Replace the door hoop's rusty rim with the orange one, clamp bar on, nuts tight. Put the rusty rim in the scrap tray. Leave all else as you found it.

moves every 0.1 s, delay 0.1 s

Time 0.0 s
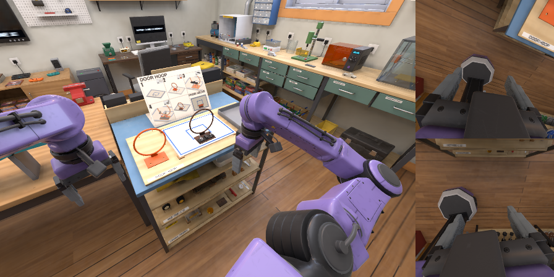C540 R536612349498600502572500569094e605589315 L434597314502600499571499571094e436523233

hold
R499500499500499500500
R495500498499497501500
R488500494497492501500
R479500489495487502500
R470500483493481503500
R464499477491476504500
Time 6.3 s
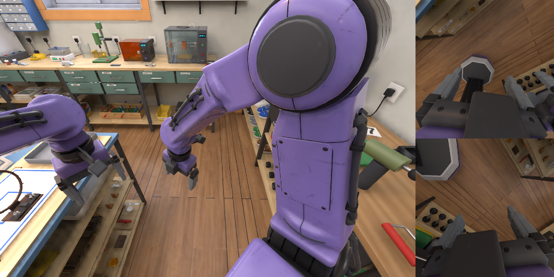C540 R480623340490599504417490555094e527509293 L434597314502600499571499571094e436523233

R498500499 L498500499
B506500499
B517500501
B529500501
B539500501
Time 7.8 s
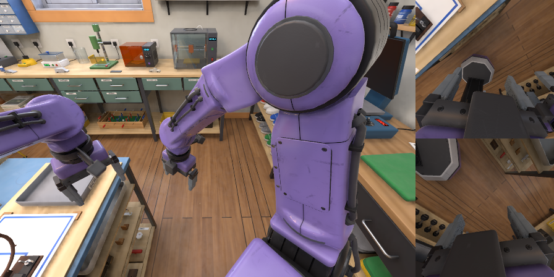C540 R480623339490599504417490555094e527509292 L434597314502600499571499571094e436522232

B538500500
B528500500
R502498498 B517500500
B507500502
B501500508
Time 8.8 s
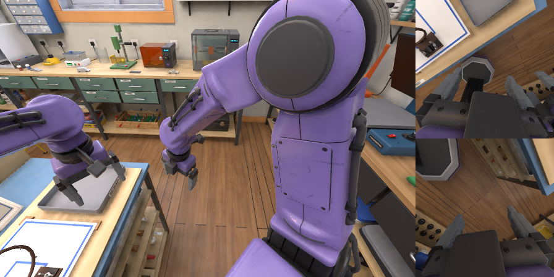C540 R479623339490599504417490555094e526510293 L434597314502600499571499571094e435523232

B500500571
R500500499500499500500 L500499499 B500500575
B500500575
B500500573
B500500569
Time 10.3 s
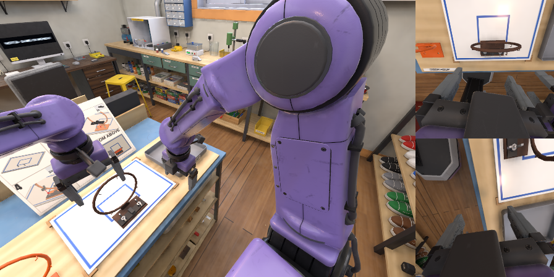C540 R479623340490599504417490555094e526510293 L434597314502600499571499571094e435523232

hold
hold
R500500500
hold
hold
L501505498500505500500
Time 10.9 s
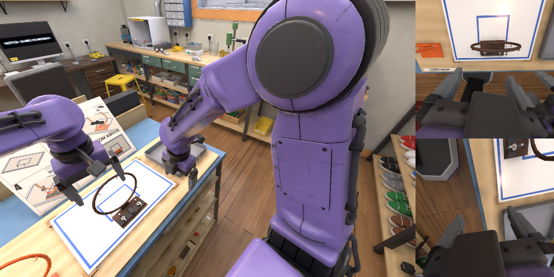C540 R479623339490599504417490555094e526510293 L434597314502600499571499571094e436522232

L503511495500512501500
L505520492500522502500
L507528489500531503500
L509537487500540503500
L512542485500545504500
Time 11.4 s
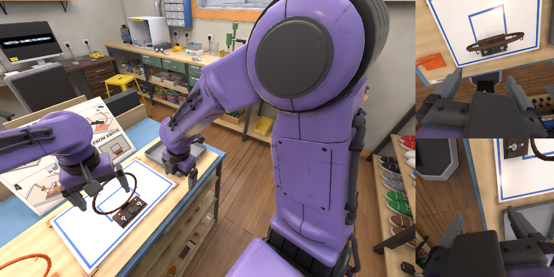C540 R479623340490599504417490555094e526510293 L436605311499600499588501547094e434523232

L512543484499547504500e482509501
L512542483499547504500e481510501
L510538484500544503500e481511502
L508536486500540503500e485511503
L508530490500533503500e488511504
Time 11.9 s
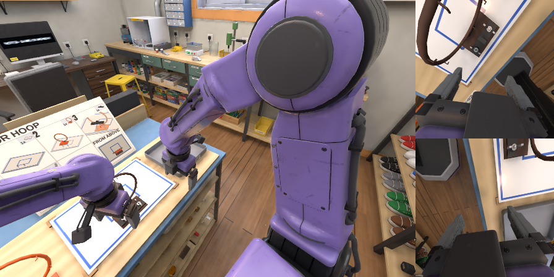C540 R479623339490599504417490555094e526510293 L440624304493600501597507479094e426527232

L508525492500527503500
L506517494500520502500
L504512495500513501500
L501507497500507500500
hold
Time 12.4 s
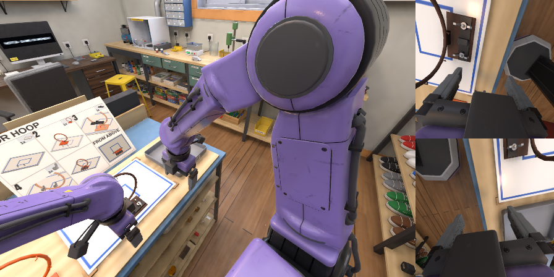C540 R479623339490599504417490555094e526510293 L443633300491600503584510446094e423530234

hold
hold
hold
L497508501
L494516503
L494521503
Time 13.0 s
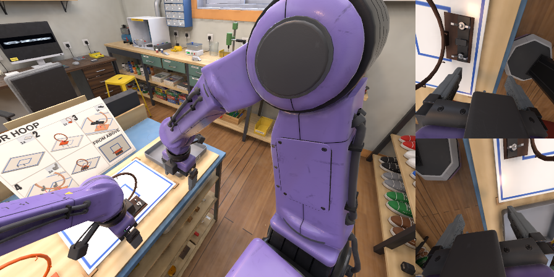C540 R479623340490599504417490555094e526510293 L442635301491600504583509445094e422531234

R500500500 L496520503
L503514501
L509507501
L515502508
L517501517
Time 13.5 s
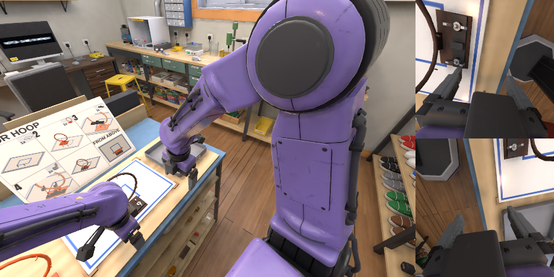C540 R479623339490599504417490555094e527510293 L443641302491600504583509445094e423534238

L515501526
L511501532
L498501527
L484500516e491512504
L475499498e484503493
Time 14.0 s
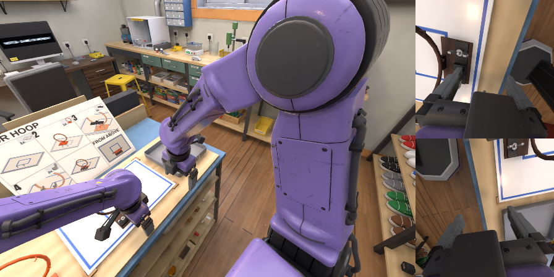C540 R479623339490599504417490555094e526510292 L445642312491600503583509446094e427539244

L474499482e482494484
L480500472e485487480
L491500470e490486482
L505500476
L517500484
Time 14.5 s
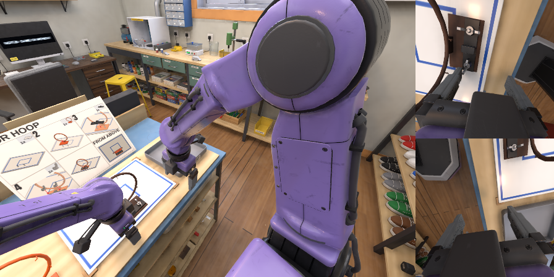C540 R479623339490599504417490555094e527510293 L438642304491600504583509445094e421537239

L525500502
L526499517
L519499528
L510500530
L494500524500500500500
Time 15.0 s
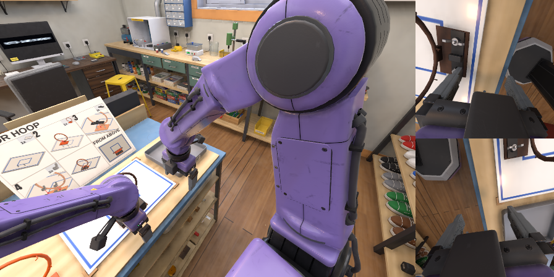C540 R479623339490599504417490555094e526510293 L446641308491600503583509446094e426537242

L482499515
L475498497e484501491
L475497481
L482498471
L492499469
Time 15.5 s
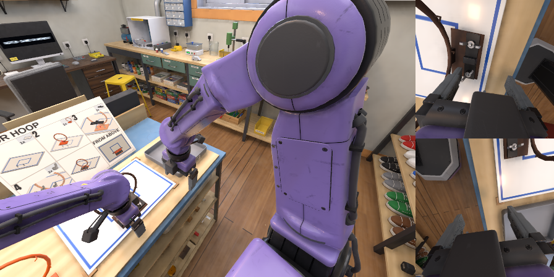C540 R479623339490599504417490555094e527509293 L439641309491600503583509446094e423539242

L506500475
L519501485
L527501503
L528501519
L519501529
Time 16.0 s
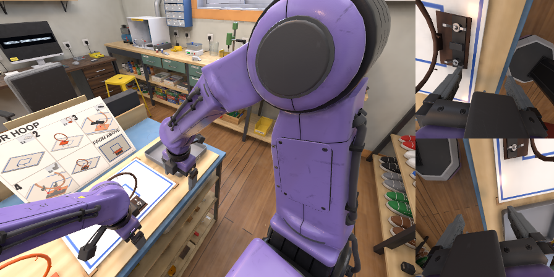C540 R479623339491599504417490555094e527510293 L444641303491599504583510446094e424534238

L508500530
L492500523e496515509
L481499513
L474499496
L474498481
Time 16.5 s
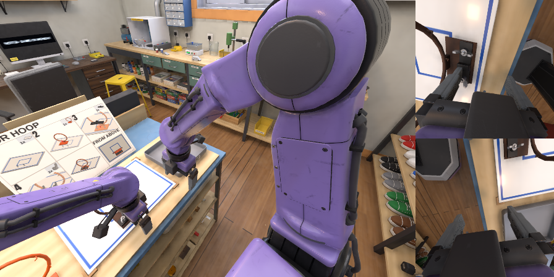C540 R479623339490599504417490555094e526509293 L444641312491600503583509446094e426540244

L481499472
L493499470
L507500477
L520500488
L527501505
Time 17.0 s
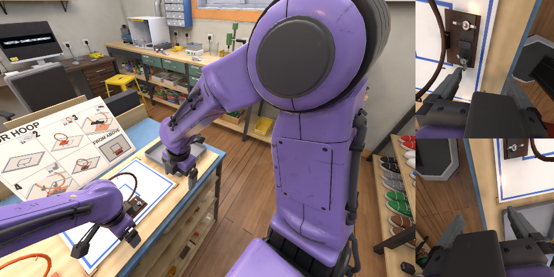C540 R479623340490599504417490555094e527510293 L440641302491600504583510446094e422535238

L528500520e515510518
L518500529
L505499530
L489500523
L479500512
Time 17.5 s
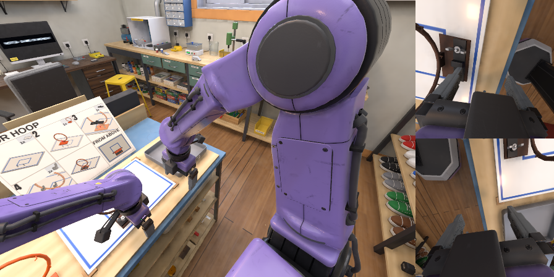C540 R479623339490599504417490555094e526509293 L447640311491600503584509446094e427538243

L474500494
L474500478
L483500470
L495499471
L507499479e498490491
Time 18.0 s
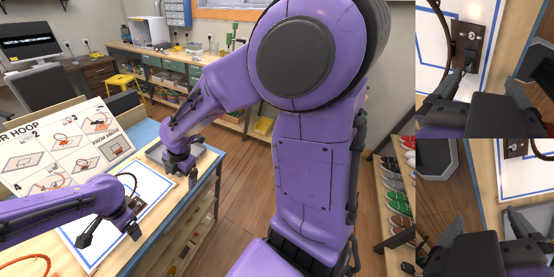C540 R479623339490599504417490555094e527509293 L438641306491600504583510446094e422537240

L513500488
L514500495
L511500499
hold
hold
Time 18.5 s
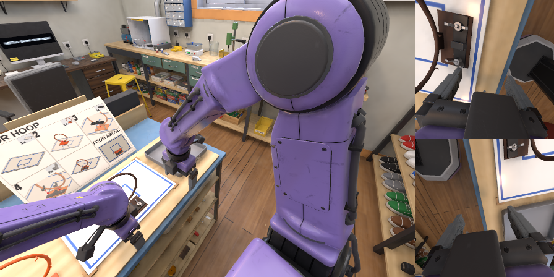C540 R479623339490599504417490555094e526510293 L442641302491600504583510446094e423534238

hold
hold
L501494500
L501488499500499500500
L501488499e487503493
Le475515494
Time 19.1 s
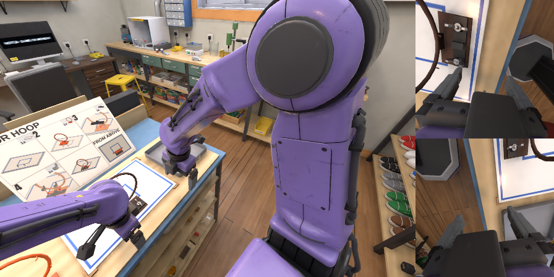C540 R479623339490599504417490555094e527510293 L443639302491600503584510446094e423533237

Le466526495
Le467530496
L498500501501496500460e473527496
L498499503503489500460e485514497
L497499505505478499460
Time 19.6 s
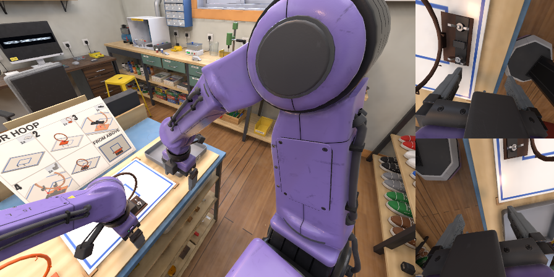C540 R480623339490599504417490555094e527509293 L443637301491600503584509447088e411543235

L495498507508468499466
L493498509510460498500e513484499
L492497510511455498500e516483500
L492497510511454498500e519482502
L492496510511453498500e523481503
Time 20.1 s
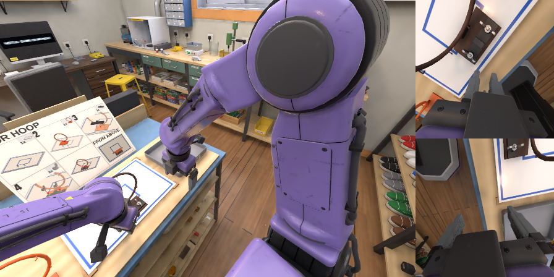C540 R479623339490599504417490555094e527510293 L441637305489599510599511494024e413539235

L492497509511454498500e526482505
L492497510511455498500e527485506
L491498511510459498500
L490500513508465498500
L489502514506474499500
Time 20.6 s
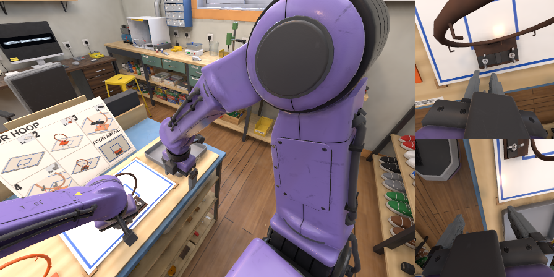C540 R479623339491599504417490555094e526510293 L437636310482597517579504561024e424532237

L488504513504485499500
L490505511502493500500
L493503506
hold
L499500500
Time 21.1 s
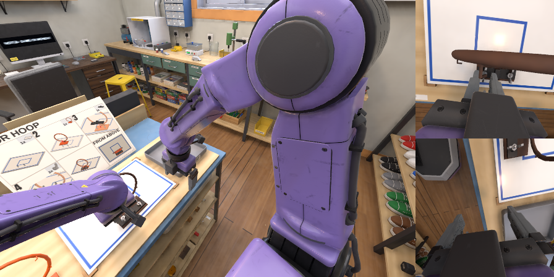C540 R479623339491599504417490555094e527510293 L433637315479596518562499579024e429533241

hold
hold
L500504500500496500500
L500507501500491500500
L500508501500488500500
L500507501500489500500
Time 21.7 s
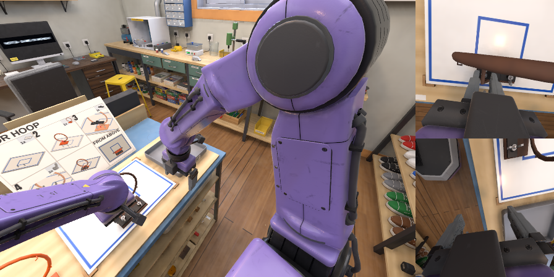C540 R479623339490599504417490555094e527510293 L433638315478596517558499581024e430534242

L499504501500493500500
hold
hold
hold
L500500500500500500476
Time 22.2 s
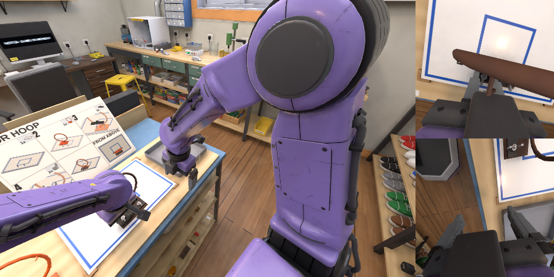C540 R479623339490599504417490555094e527510293 L432640316477596514550499587024e432535244

hold
hold
hold
L500500500500499500500e498501500
L500500500500493500500e502501502
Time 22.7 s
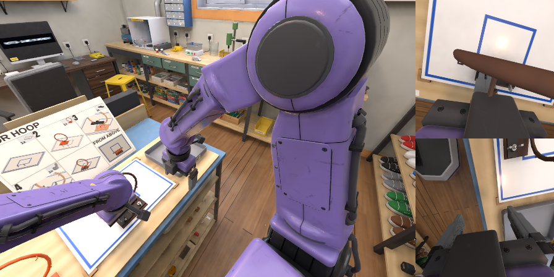C540 R479623339490599504417490555094e527510293 L432640315477596514550499587003e432535244

L501500500500486500500
L501500500500482500500e506504505
L501500500500480500500e501506505
L501500499500480500500e496508504
L501499499500481500500e495508504
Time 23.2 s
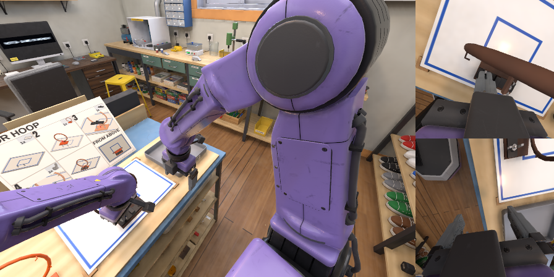C540 R479623339490599504417490555094e526510293 L432640316474596509529499596003e433536245

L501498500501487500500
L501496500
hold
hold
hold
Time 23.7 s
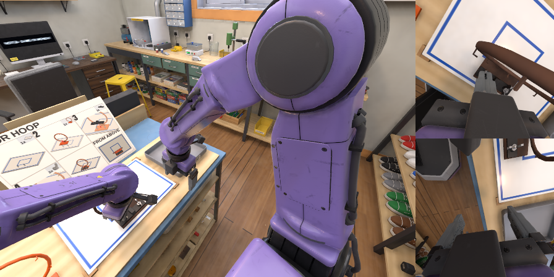C540 R479623339490599504417490555094e527510293 L432639316473596505514498599003e433538246

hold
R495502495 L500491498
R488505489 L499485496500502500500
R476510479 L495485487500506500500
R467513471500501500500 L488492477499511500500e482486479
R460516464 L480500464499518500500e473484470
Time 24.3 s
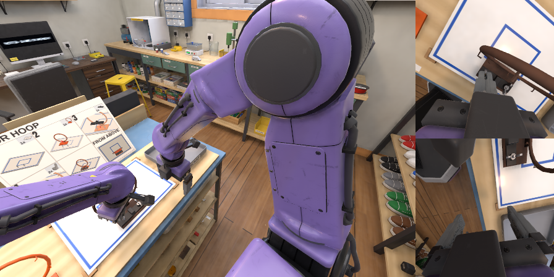C540 R474625335491599504417490555094e523510292 L431635313473596507519498598004e431535243

R457517461 L475504456499524500500e466484462
R459518462e471511490 L476504454500525500500
R463518466500501501500e476512498 L481505458500522499500
R468517474e480512505 L487510470499515500500
R473516482e483512508 L492518482499509500500
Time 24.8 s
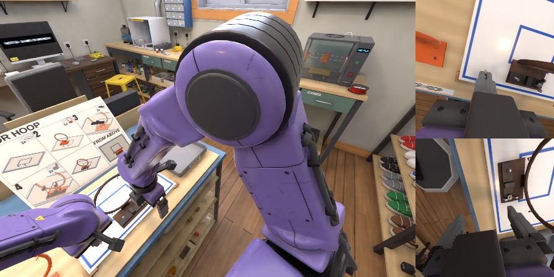C540 R457633319491600504418490556094e511515288 L422636295477596515550498587003e419528228

R480514491e486510509 L496519492499505500500
R487511496e490508508 L498516497
R493506498e495504506 L500509499
hold
hold
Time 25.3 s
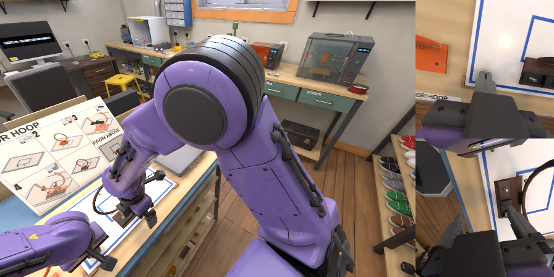C540 R450638315490599504418490556094e505519290 L420643291478596516555499583003e416530227

hold
hold
R500505501 L500500500500500500521
R501510501 L500498500
R501514501e495506509 L501492500
R502513500e496505510 L502485499500500500503
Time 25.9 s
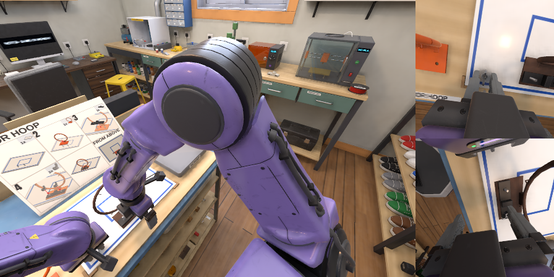C540 R449639315490599504418490556094e504520291 L420643291478596516555499583024e416530227

R506509500e500502507 L504479495
R511504501e504498504 L507476490
R517501508 L507479489
R520500517 L506485490
R517500527 L504492495
